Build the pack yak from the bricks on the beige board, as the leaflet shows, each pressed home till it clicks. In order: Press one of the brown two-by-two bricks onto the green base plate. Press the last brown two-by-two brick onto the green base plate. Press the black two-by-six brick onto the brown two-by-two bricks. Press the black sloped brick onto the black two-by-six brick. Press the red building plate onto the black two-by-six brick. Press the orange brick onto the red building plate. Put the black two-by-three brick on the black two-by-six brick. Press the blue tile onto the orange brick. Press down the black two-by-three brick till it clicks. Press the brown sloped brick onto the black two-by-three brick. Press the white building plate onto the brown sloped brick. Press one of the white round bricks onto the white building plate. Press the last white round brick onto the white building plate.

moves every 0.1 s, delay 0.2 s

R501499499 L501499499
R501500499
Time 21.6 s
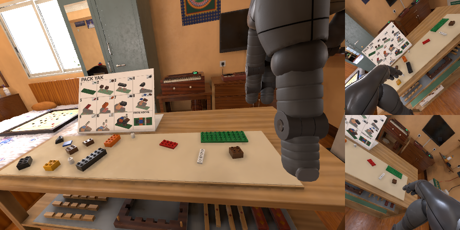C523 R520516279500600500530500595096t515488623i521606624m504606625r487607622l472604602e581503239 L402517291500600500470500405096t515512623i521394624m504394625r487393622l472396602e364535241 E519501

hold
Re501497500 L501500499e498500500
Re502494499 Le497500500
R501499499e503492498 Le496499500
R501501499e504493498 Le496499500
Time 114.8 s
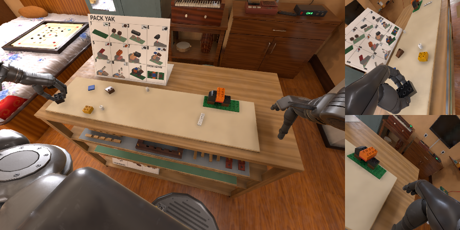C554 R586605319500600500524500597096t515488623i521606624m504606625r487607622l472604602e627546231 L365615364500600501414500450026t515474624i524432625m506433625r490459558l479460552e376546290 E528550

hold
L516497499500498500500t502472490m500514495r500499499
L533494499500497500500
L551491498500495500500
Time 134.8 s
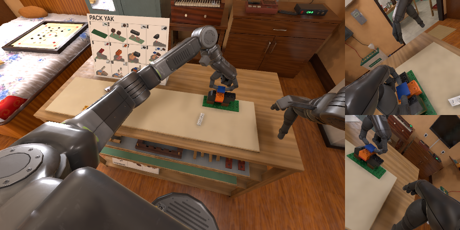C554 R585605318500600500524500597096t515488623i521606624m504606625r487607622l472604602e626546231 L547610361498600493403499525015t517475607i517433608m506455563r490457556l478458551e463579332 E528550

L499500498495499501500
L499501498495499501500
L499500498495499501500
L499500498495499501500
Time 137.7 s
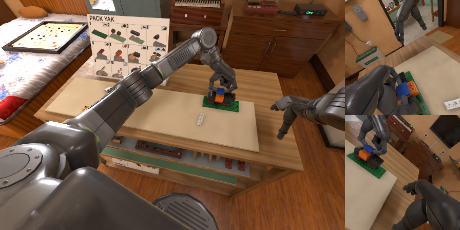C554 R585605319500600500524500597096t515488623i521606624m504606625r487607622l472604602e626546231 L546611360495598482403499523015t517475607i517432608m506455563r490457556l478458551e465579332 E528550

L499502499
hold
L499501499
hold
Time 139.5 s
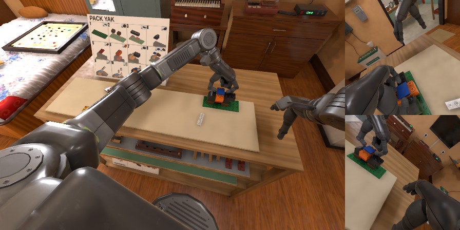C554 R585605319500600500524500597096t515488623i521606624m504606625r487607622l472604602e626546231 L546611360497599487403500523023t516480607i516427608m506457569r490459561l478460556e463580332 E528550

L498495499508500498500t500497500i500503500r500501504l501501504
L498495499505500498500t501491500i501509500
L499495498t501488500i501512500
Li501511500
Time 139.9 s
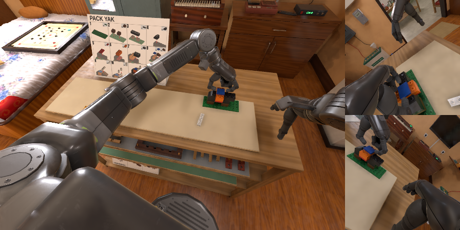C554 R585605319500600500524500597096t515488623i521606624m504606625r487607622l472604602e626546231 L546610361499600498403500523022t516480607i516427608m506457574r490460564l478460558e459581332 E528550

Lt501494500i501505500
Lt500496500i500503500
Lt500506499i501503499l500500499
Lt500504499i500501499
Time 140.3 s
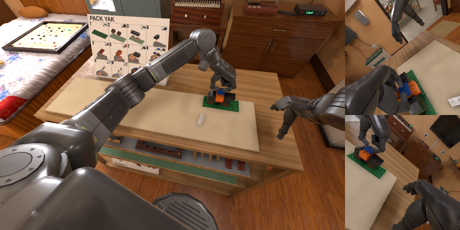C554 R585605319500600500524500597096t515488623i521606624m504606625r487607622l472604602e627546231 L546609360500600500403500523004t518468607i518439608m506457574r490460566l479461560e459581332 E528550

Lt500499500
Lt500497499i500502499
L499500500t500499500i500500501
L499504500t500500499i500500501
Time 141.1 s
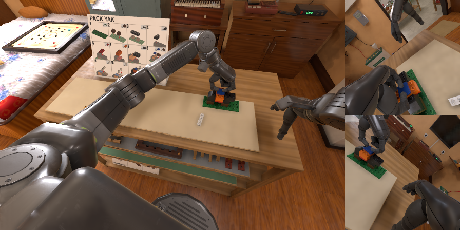C554 R585605319500600500524500597096t515488623i521606624m504606625r487607622l472604602e626546231 L546611360500600500403500523003t518467606i518441607m506457574r490460566l479461559e459582332 E528550

L498510499500500501500t500501501
hold
Lt500498500i500501501m500500498r500500498l501500498
Lt500495499i500504500m500500497r500500497
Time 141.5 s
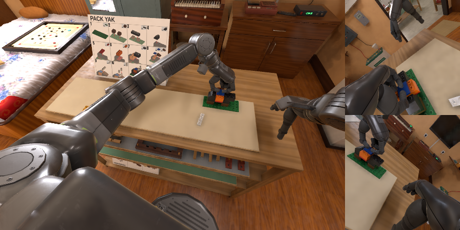C554 R585605319500600500524500597096t515488623i521606624m504606625r487607622l472604602e627546232 L546612361501600500403501523001t518465605i519442605m506457575r490460566l478461560e459583332 E528550

L498505499m500500497l501500497
L497499499m500500497r500500497l501500497
L497492500i500500502m500500497r500500497
L498486500t500501501m500500497r500500497l501500497
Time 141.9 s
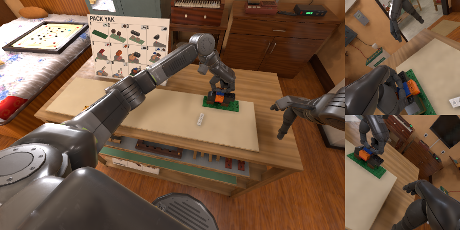C554 R585606319500600500524500597096t515488623i521606624m504606625r487607622l472604602e626546232 L546612361501600500403501523000t518461604i519445604m506457571r490460563l479461557e459583332 E528550

L500485499501496500500t500498500i500502500m500500497r500500497
L501491498500490500500t501496499i501505498m500500497l500500498
L502498498500481500500t500498502i500502502m500500506r500500506l499500505
L502501498500473500500t500498502i500502502
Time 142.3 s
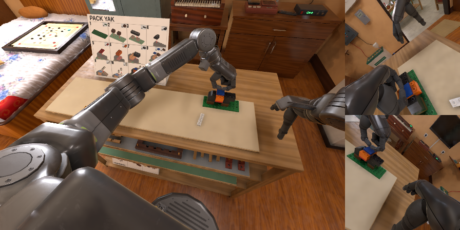C554 R585605319500600500524500597096t515488623i521606624m504606625r487607622l472604602e627546231 L546608360500600500402500519000t518460604i519446606m507457568r490460560l480461554e459581332 E528550

L503501498500468500500
L504500497500467500500t500498499i500502499e493504499
L504500497501466500500t500495497i501506497m500500498r500499498l501499498
L504500497501466499500t501492495i502508495m500500497r500500497
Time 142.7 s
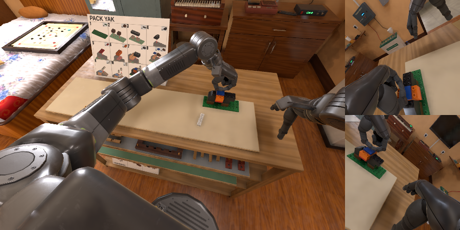C554 R585605319500600500524500597096t515488623i521606624m504606625r487607622l472604602e627546231 L548609360500600500402500482000t518459607i519447608m507457574r490460566l478461559e455584331 E528550

L504500498500466499500m500500497r500500497l501499497
L504500498500465500500m500500497r500500497l500500498
L504500498500466500500m500500497r500500497l500500498
L504500497500466500500i498506496m500500497r500500497l500500498
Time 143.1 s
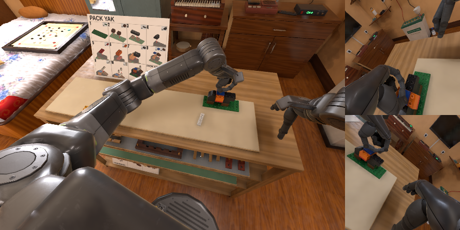C554 R585605319500600500524500597096t515488623i521606624m504606625r487607622l472604602e627546231 L549609360500600500420500440000t518458606i522449607m507457571r490460563l479460557e455585331 E528550

L504501497500467500500m500500497r500500497l500499498
L504500497500468500500m500500497l500499498
L503502498500474500500m500500497r500499497l500499498
L501506499500482501500i501507496m500500497l500499498
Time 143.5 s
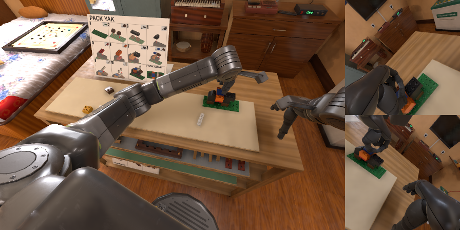C554 R585605319500600500524500597096t515488623i521606624m504606625r487607622l472604602e626546231 L551610359500600500455500411000t517458605i520448608m507457567r490460559l479460554e463587329 E528550

L499509499500490501500m500499498l500499498
L499508499r499499499
L499507500m500499499r499499499
L499506500m500499499r499499499
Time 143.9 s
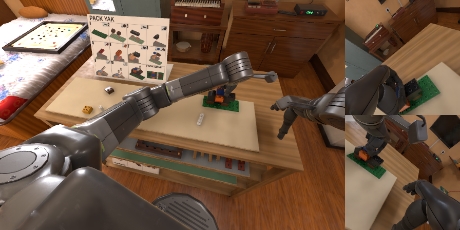C554 R585605319500600500524500597096t515488623i521606624m504606625r487607622l472604602e626546231 L552612359500600500476500403000t517458605i519448608m507456564r490459557l478458551e470589326 E528550

L499506499r500499499
L499508499
L499509499t502493497
hold
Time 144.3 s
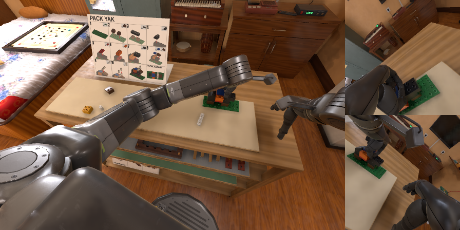C554 R585605319500600500524500597096t515488623i521606624m504606625r487607622l472604602e627546232 L552614359500600501476501403000t517458605i519448607m507455563r490458556l478458551e470590326 E528550

Lr500499500
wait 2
L499502499
L499496499e500495503
L499489499
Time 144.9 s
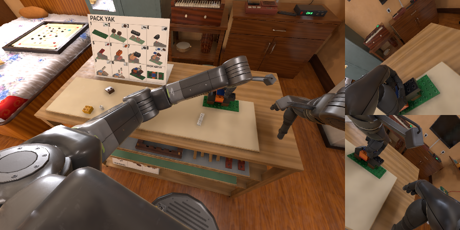C554 R585605319500600500524500597096t515488623i521606624m504606625r487607622l472604602e627546232 L552614359500600501476501403000t517458605i519448607m507455563r490457556l478458551e471590326 E528550

L498483500
L499480499
L499480498
L499482499
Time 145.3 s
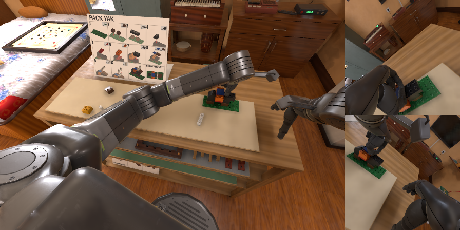C554 R585605318500600500524500597096t515488623i521606624m504606625r487607622l472604602e626546231 L552610359499600500476500403000t517458605i519448608m507455563r490457556l478458551e470587327 E528550

L499485500
L499491500
hold
hold
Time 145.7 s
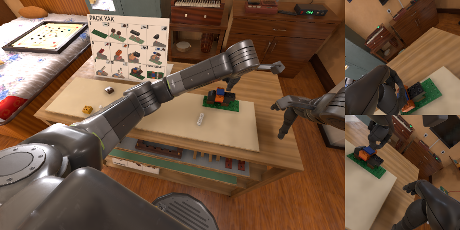C554 R585605319500600500524500597096t515488623i521606624m504606625r487607622l472604602e626546231 L552604359499600500476500403000t517458605i519448608m507455563r490457556l478458551e472585328 E528550

Li501506496
Lt502497501i500502503m500501504
Lt500511514i499484516m499502524r500501501
Lt499535520i500463519m497480553r500500503l501501502
Lt498546515i504455512m497452556r500501505l501501503
Lt497541504i505464501m500444537r500502507l501502507
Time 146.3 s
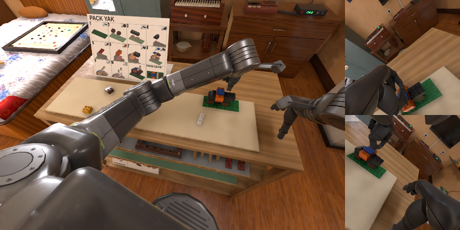C554 R585605319500600500524500597096t515488623i521606624m504606625r487607622l472604602e626546231 L552603359499600500476500403000t517459610i518445614m507458569r490457556l478458551e472584328 E528550

Lt499523498i505482497m502461511r500501504
Lt500511497i502492498m502480500
Lm501489499r500500502l500500502
Lt500498501i501500500m501498500r500501503l500501502
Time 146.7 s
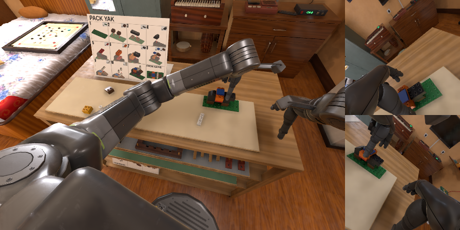C554 R585605319500600500524500597096t515488623i521606624m504606625r487607622l472604602e626546231 L552603359499600500476500403091t515508624i522398625m505405626r490459563l479460557e472584328 E528550

L490499501500495500500t500491501i500506500m500509500
L476500504500488500500t500486501i500511500m500512500
L459502508500479500500t500487500i500511500m500511500
L446504511500471500500t500489500i500511500m500512500e476508502
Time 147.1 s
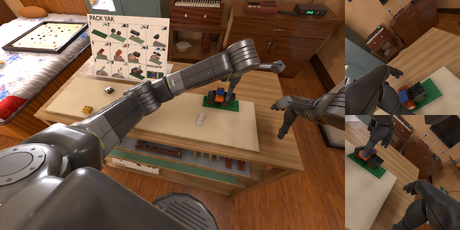C554 R585605319500600500524500597096t515488623i521606624m504606625r487607622l472604602e626546231 L551603359499600500478500402094t515508624i524398626m506399626r490460566l479461560e472584328 E528550

L440504512500467500500t500488500i500512500m500512500e469496508
L439504513500466500500t500487500i500512500m500512500e458468520
L438503513500465500500t500495500i500510500m500505500e453446525
L434504513500463501500t500497500i500505500m500505500e453441520
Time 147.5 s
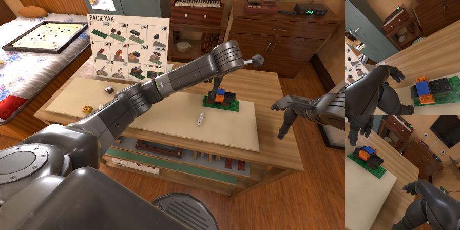C554 R585605318500600500524500597096t515488623i521606624m504606625r487607622l472604602e626546231 L532605362500600500514500401062t515492624i523414626m506415625r490460566l479461560e462586329 E528550

L433504512500463500500t500502500i501500500m500501500e458450511
L433502511499463500500t500496500i500501500m500503500r500500499l500499499e462457505
L433502510499464500500t500499500m500501500r499500500e464465501
L433502510499464500500t500497500i500502500m500502500r499500500e467471498
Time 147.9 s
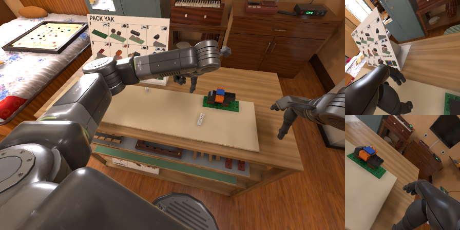C554 R585605319500600500524500597096t515488623i521606624m504606625r487607622l472604602e627546231 L508607368500600501558501419048t515485625i524422625m506423625r490460566l479461560e444567337 E528550

L433503510499463501500t500492499i500505499m500504499r500500499l500500499e468474495
L432501510499463501500t500499500i500501500m501500500r500500501l500500501e469473493
L432501511500464500500i500499500m500499500e472472492
L433503511500464500500r500500501e475474491
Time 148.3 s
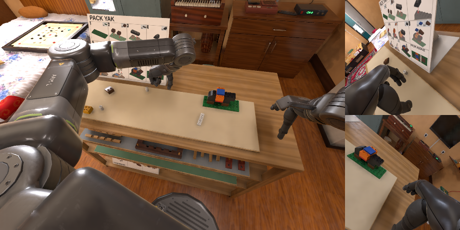C554 R585605319500600500524500597096t515488623i521606624m504606625r487607622l472604602e627546231 L481609372500600500590500456042t515482624i524424625m506425625r490460565l478461559e430555336 E528550

L433503512500464500500e478482491
L432502512500464500500e477494490
L432502512500464500500e480504492
L434503512500465501500e485506493
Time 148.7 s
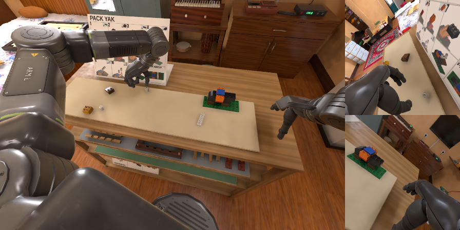C554 R585605319500600500524500597096t515488623i521606624m504606625r487607622l472604602e627546231 L455610377500600500600500505043t515482625i524424625m506424625r490460566l478461560e419545332 E528550

L438504512500466501500
L441505512500467500500
L453507509500473500500
L470512504500484501500
